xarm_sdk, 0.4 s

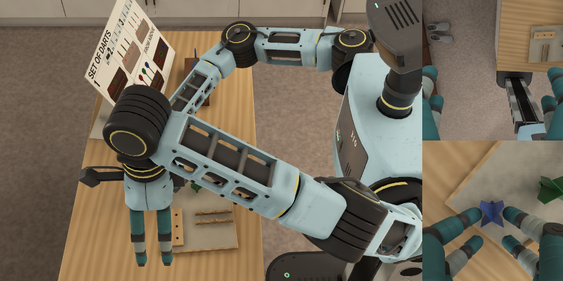R 525 -122 48, 0 0 -100, -75 67 0, 21, tips 18 -19 131, 19 19 132, -19 18 131, -19 -19 131. L 502 269 525, 0 0 -100, 0 -100 0, 112, tips 19 66 131, 19 -66 131, -19 -66 131, -19 66 131. Base. Camera 423 666 1194, -1 -63 -78, -100 3 -1
right.set_servo_cartesian([525.3, -121.7, 48.0, -180.0, -0.2, -131.8])
right.set_gripper_position(161)
right.move_thumb(18.1, -18.8, 130.9)
right.move_index(18.6, 18.5, 131.5)
right.move_middle(-18.6, 18.4, 130.9)
right.move_ring(-18.6, -19.1, 131.2)
left.set_servo_cartesian([502.0, 268.9, 525.3, 180.0, 0.1, 0.0])
left.set_gripper_position(850)
left.move_thumb(18.6, 66.1, 131.0)
left.move_index(18.6, -66.1, 131.0)
left.move_middle(-18.6, -66.1, 131.0)
left.move_ring(-18.6, 66.1, 131.0)
base.move(0.0, 0.0, 0.0)

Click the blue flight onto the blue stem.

right.set_servo_cartesian([525.7, -122.1, 46.7, -179.9, 0.1, -131.8])
right.set_gripper_position(110)
right.move_thumb(18.1, -14.8, 130.9)
right.move_index(18.6, 12.5, 131.5)
right.move_middle(-18.6, 13.4, 130.9)
right.move_ring(-18.6, -14.1, 131.2)
left.set_servo_cartesian([502.0, 269.0, 525.2, 180.0, 0.1, 0.0])
base.move(-0.1, 0.0, 0.0)
